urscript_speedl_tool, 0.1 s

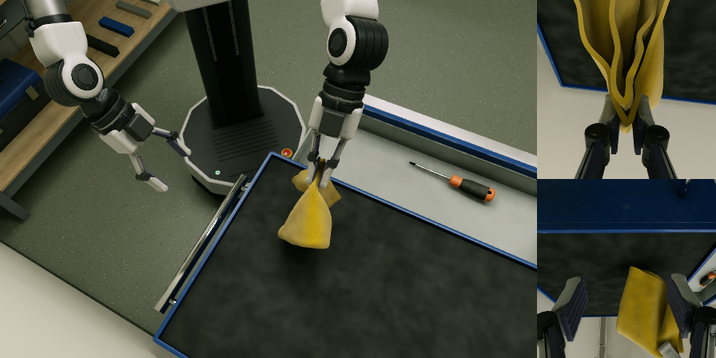R -211 649 383, 51 83 -24, 43 0 90, 68. L 52 614 340, -24 81 -53, 93 4 -37, 10. Camera 1766, -5 88 48, 100 5 0

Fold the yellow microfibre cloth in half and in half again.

speedl(in_tool([0.000, 0.000, 0.000, 0.00, 0.00, 0.00]), a=5) # right
rq_move(73) # right
speedl(in_tool([-0.015, -0.026, -0.038, 0.04, -0.01, -0.03]), a=5) # left
rq_move(241) # left
